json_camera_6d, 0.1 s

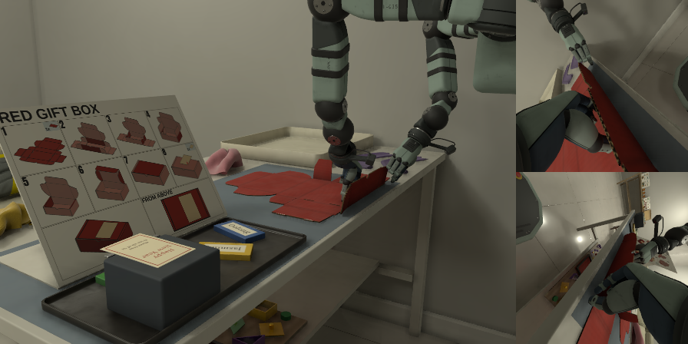R 387 18 1321, -33 80 50, -62 21 -75, 0, tips 13 29 105, 13 49 105, 6 37 62, -8 34 55. L 230 57 1180, -7 96 27, -52 20 -83, 30, tips 11 -9 105, 12 -66 105, 5 -36 62, -9 -34 55. Base. Camera 1123, 1 -97 -23
{"right": {"position": [0.387, 0.018, 1.321], "rotation": [0.708, 0.559, -0.431, -0.623, 0.208, -0.754], "gripper": 0.000, "thumb": [0.013, 0.029, 0.105], "index": [0.013, 0.049, 0.105], "middle": [0.006, 0.037, 0.062], "ring": [-0.008, 0.034, 0.055]}, "left": {"position": [0.230, 0.057, 1.180], "rotation": [0.851, 0.200, -0.485, -0.520, 0.200, -0.830], "gripper": 0.030, "thumb": [0.011, -0.009, 0.105], "index": [0.012, -0.066, 0.105], "middle": [0.005, -0.036, 0.062], "ring": [-0.009, -0.034, 0.055]}, "base": [0.000, 0.000, 0.000]}

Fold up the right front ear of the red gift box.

{"right": {"position": [0.384, 0.020, 1.323], "rotation": [0.709, 0.556, -0.433, -0.624, 0.210, -0.753], "gripper": 0.000, "thumb": [0.012, 0.029, 0.105], "index": [0.013, 0.049, 0.105], "middle": [0.006, 0.037, 0.062], "ring": [-0.008, 0.033, 0.055]}, "left": {"position": [0.229, 0.074, 1.180], "rotation": [0.851, 0.191, -0.490, -0.522, 0.198, -0.830], "gripper": 0.028, "thumb": [0.013, -0.011, 0.105], "index": [0.013, -0.067, 0.105], "middle": [0.005, -0.036, 0.062], "ring": [-0.009, -0.034, 0.055]}, "base": [0.000, 0.000, 0.000]}
